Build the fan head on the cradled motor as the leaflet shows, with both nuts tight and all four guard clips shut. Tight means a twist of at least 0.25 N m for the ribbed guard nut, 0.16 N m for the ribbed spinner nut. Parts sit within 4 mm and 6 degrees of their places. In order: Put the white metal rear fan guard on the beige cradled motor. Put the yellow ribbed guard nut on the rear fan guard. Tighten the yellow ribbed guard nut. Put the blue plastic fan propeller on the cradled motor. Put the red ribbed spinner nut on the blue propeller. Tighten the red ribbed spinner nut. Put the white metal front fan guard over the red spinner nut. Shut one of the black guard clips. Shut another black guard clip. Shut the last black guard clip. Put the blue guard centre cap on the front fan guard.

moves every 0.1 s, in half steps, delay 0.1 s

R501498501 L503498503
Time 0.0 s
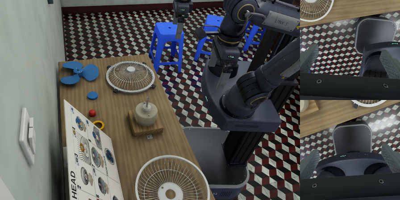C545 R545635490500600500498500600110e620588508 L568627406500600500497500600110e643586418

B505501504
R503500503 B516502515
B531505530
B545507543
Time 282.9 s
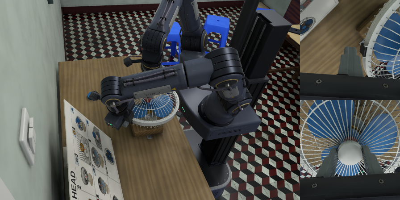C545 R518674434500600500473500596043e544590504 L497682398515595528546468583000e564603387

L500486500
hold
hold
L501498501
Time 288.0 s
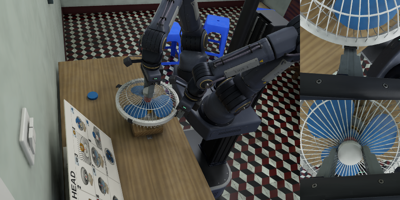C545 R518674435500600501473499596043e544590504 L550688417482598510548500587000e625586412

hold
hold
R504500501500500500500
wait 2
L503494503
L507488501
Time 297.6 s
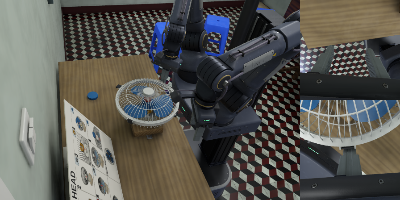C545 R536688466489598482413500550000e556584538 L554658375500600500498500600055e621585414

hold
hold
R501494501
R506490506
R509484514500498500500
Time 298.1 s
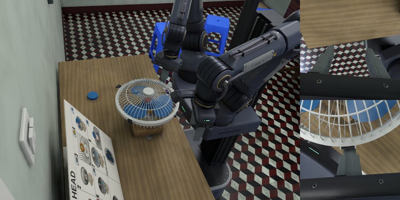C545 R536687466489598482413500550000e556584539 L554658375500600500498500600055e621585414

R509478520
R502468527499498499500
R493464530499500496500
R485466530497500494500
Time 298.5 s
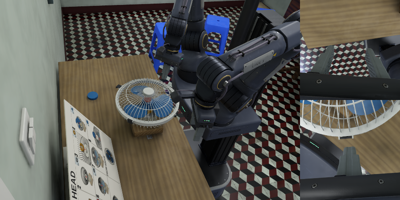C545 R536681471491598481413501548000e561584547 L554658375500600500498500600055e621585414

R480474523
R482482516499500499500
R487490510
R494494506
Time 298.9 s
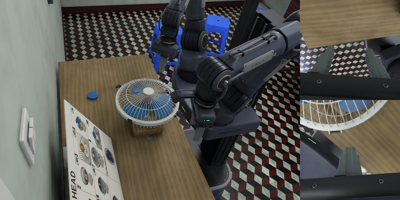C545 R532677474493598480413503548000e564585551 L554658375500600500498500600055e621585414

hold
hold
hold
R493500504500500497500
R484498507
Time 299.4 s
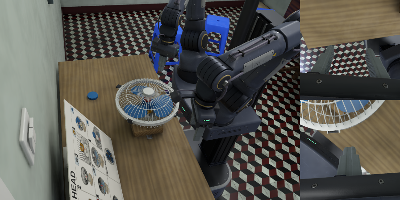C545 R531677475494598480413504549000e564585551 L554658375500600500498500600055e621585414

R469498511500500494500
R456498513500498494500
R435498512500498492500
R422498507500500489500
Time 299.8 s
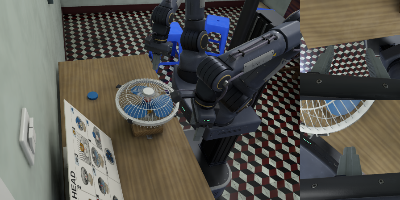C545 R520677477499598480413509548000e561585549 L554658375500600500498500600055e621585414

R418500500500500486500
R418500492499498487500
R416500479499498487500
R416500468500500486500
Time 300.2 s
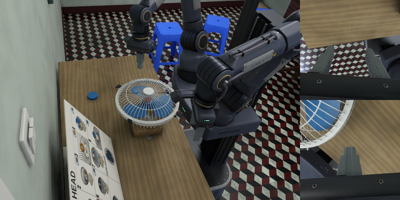C545 R503677474510597480414518547000e548586540 L554658375500600500498500600055e621585414

R423502458503500486500
R433502451503498486500
R443502438503498486500 L501498501
R453506431503498486500
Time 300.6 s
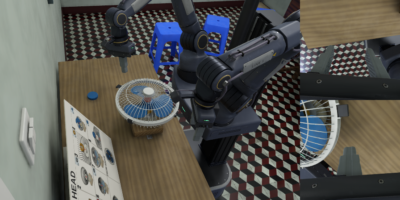C545 R490677465519596482415526546000e532593526 L554658375500600500497500600055e621585414

R469514438504498487500
R480520455504498490500
R490520470503500494500
R496514484503500497500
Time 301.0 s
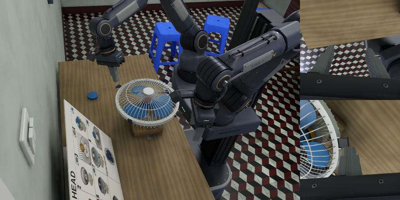C545 R485681454527595485417531546000e522600515 L554658375500600500498500600055e621585414

R500508494
hold
hold
hold
hold
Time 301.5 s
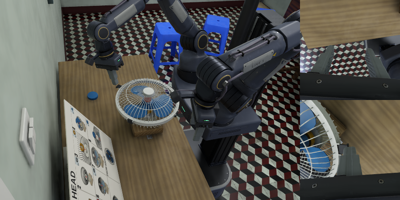C545 R484682453528595486417531547000e521601514 L554658375500600500497500600055e621585414

hold
R501500501
R504502501499500501500
R504506501
R504506501
R504508501
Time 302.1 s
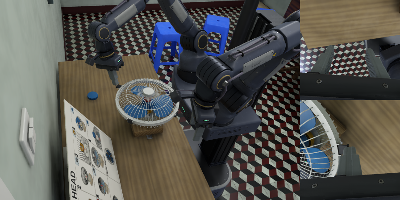C545 R485683453527595485417531546000e521601514 L554658375500600500498500600055e621585414

R504508501
R503508503499502501500
R503510503
R503510503
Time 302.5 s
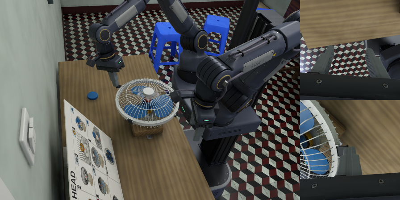C545 R485685453526595485417531547000e521601514 L554658375500600500498500600055e621585414

R503510500
R504508499
R507506499
R507504499
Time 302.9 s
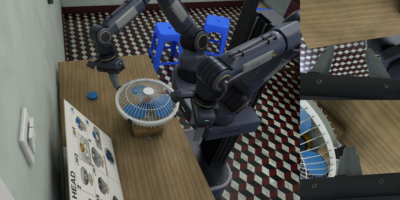C545 R486687453527595485417531547000e521602514 L554658375500600500498500600055e621585414

R507504499
R507504499
R507502499
R507502499
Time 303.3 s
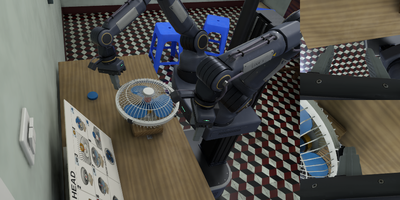C545 R487688452526595485417531547000e521602514 L554658375500600500498500600055e621585414

R507500499
R507498499
R506498500
R506498500
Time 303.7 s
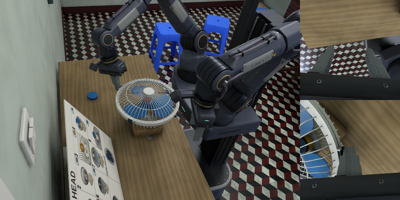C545 R488688452526595485417530547000e522601514 L554658375500600500498500600055e621585414

hold
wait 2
R501496501
R497494503500498497500
R486490509
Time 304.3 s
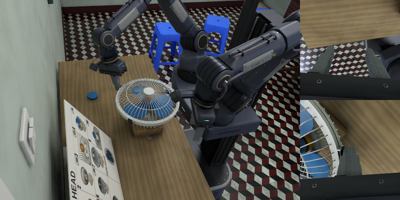C545 R487688452527595485417531547000e521601513 L554658375500600500498500600055e621585414

R475488514
R470486518501500501500
R475488517
R482490513501500501500
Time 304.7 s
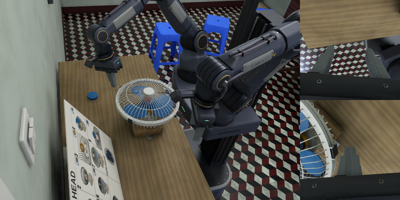C545 R482685455527595486417530547000e520603514 L554658375500600500498500600055e621585414

R486494509
hold
R500498503
hold
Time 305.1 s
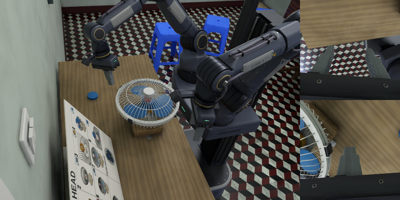C545 R480685456527595486417530547000e519603514 L554658375500600500498500600055e621585414

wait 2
R501498501
R499498504500500503500
R494500509501500504500
R485502516503502506512
R469504523506504508500
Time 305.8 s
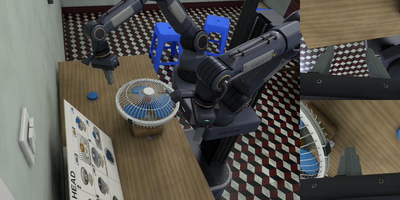C545 R478685457524596487416528547000e519603514 L554658375500600500498500600055e621585414

R455510531507506513526
R446520540509508517500
R445528541510510518523
R446532540511510517500
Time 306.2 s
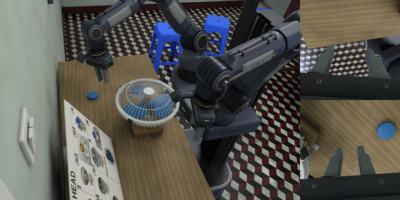C545 R468689464513599492417515553040e518604514 L554658375500600500498500600055e621585414

R453536533509508514515
R461542531507508513500
R466552528506508508510
R472562526506506508500
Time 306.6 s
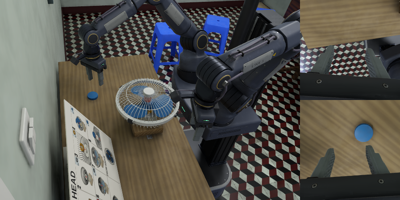C545 R459698471505600497419505559064e515607513 L554658375500600500498500600055e621585414

R476562518504506507500
R483558511504506507500
R490544507503504506500
R496530504501502504500
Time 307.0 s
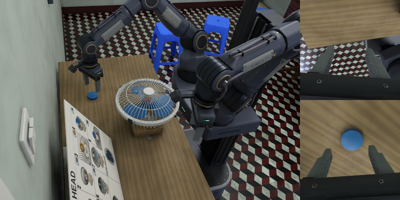C545 R455710473500600500421500562064e512612510 L554658375500600500498500600055e621585414

R499514504
R500504503
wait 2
R501500499
R501506499
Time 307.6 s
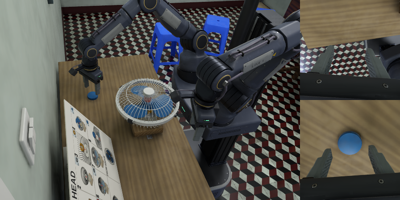C545 R454712474500600500422499562064e511613510 L554658375500600500498500600055e621585414

R501512499
R501518501
R500528503
R499532501
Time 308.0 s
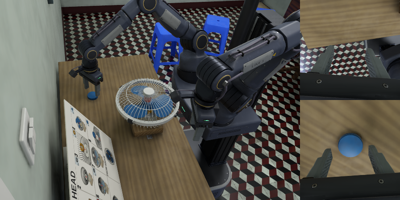C545 R454716473500600500422499562064e510615509 L554658375500600500498500600055e621585414

R500530500500502500500
R501524501
R501518501
R500510500
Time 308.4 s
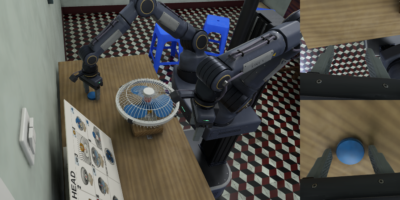C545 R454722473500600501422499563064e508618508 L554658375500600500498500600055e621585414

hold
hold
R501498501500500500467
hold
hold
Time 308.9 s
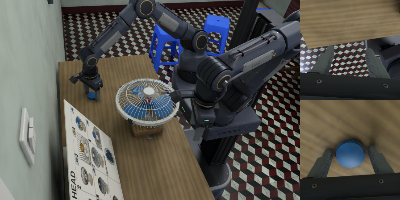C545 R454723473500600501422499563062e507618507 L554658375500600500498500600055e621585414

hold
hold
hold
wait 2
R501492501
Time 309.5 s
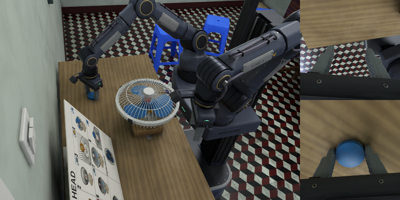C545 R454723473500600501422499563050e507618507 L554658375500600500498500600055e621585414

R503482500
R506464500
R507448499
R511428494
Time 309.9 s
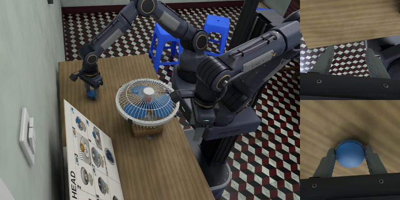C545 R455715473500600501422499563050e510615509 L554658375500600500498500600055e621585414

R516418490
R518412487
R521414487499502499500
R528418486499506499500
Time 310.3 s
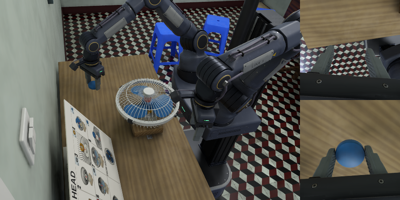C545 R458697470500600500423500564050e516607511 L554658375500600500498500600055e621585414

R537418480500508500500
R547418476500510500500
R554422474500510500500
R555432473500510500500
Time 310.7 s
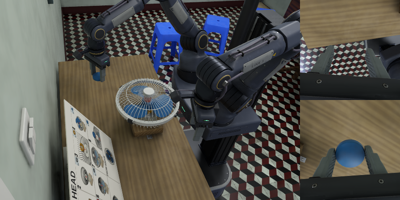C545 R467682465500600500427500568050e525599512 L554658375500600500498500600055e621585414

R555446470500508500500
R561456467500508497500
R568464463500508497500e538478490
R573468457500508500500
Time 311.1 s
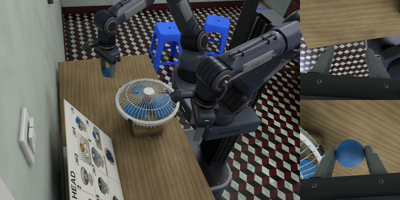C545 R479673458500600500431500573050e533594511 L554658375500600500498500600055e621585414

R579472454500508500500
R578474456500510500500
R579476454500510500500
R579480454500508500500
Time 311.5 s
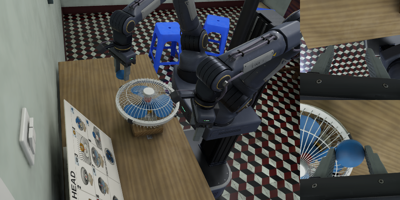C545 R497667447500600500437499578050e541590509 L554658375500600500498500600055e621585414

R579486454499506499500
R579494454499506499500
R573504457500506500500
R562514466500506500500
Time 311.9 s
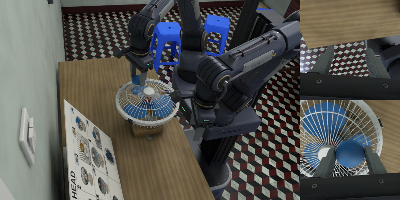C545 R513667437500600500441500580050e547588505 L554658375500600500498500600055e621585413

R548520477
R532518487
R521512493
R510504499
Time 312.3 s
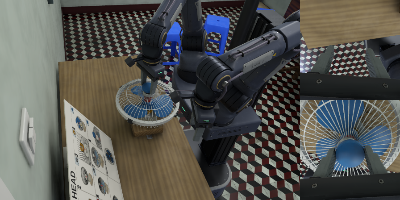C545 R518670434500600500441500581050e549588503 L554658375500600500498500600055e621585413

R504500501
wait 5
R501498504
hold
hold
hold
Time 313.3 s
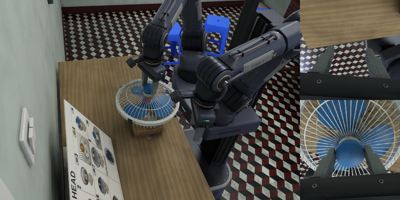C545 R519670434500600500441500581050e549588503 L554658375500600500498500600055e621585413

hold
R501500501
R500504500
R500504500
R501504501
R503504503
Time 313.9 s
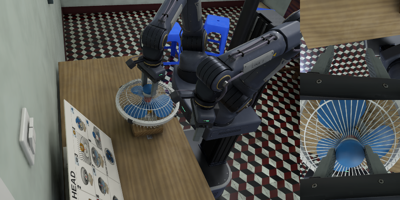C545 R519671434500600500441500581050e549589502 L554658375500600500498500600055e621585413

R503504503
R501504501
R501504501500502500500
R503504503
